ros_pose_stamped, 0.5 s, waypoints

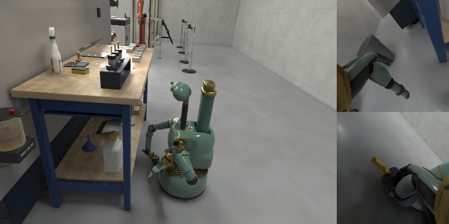R 240 -227 19, 5 -9 -99, -88 -48 0, 6, tips 11 28 102, 21 48 103, 4 45 104. L 225 410 428, 0 0 -100, -87 -50 0, 81, tips 13 10 103, 18 -89 104, 3 -89 105. Camera 233 1368 1334, -4 -90 -44, -100 1 8
right_pose: {position: {x: 0.2402, y: -0.2270, z: 0.0189}, orientation: {x: 0.859, y: -0.510, z: 0.045, w: 0.026}}
right_gripper: {position: 0.0061}
right_thumb: {thumb_x: 0.0114, thumb_y: 0.0279, thumb_z: 0.1019}
right_index: {index_x: 0.0209, index_y: 0.0478, index_z: 0.1032}
right_middle: {middle_x: 0.0041, middle_y: 0.0455, middle_z: 0.1036}
left_pose: {position: {x: 0.2247, y: 0.4099, z: 0.4282}, orientation: {x: -0.866, y: 0.500, z: 0.000, w: 0.000}}
left_gripper: {position: 0.0806}
left_thumb: {thumb_x: 0.0127, thumb_y: 0.0103, thumb_z: 0.1033}
left_index: {index_x: 0.0178, index_y: -0.0890, index_z: 0.1043}
left_middle: {middle_x: 0.0034, middle_y: -0.0895, middle_z: 0.1053}

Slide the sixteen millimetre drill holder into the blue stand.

right_pose: {position: {x: 0.2481, y: -0.2492, z: 0.0312}, orientation: {x: 0.858, y: -0.496, z: 0.114, w: 0.066}}
right_gripper: {position: 0.0000}
right_thumb: {thumb_x: 0.0169, thumb_y: 0.0519, thumb_z: 0.0918}
right_index: {index_x: 0.0167, index_y: 0.0326, index_z: 0.0967}
right_middle: {middle_x: 0.0041, middle_y: 0.0363, middle_z: 0.0986}
left_pose: {position: {x: 0.2245, y: 0.4100, z: 0.4280}, orientation: {x: -0.866, y: 0.501, z: -0.001, w: 0.001}}
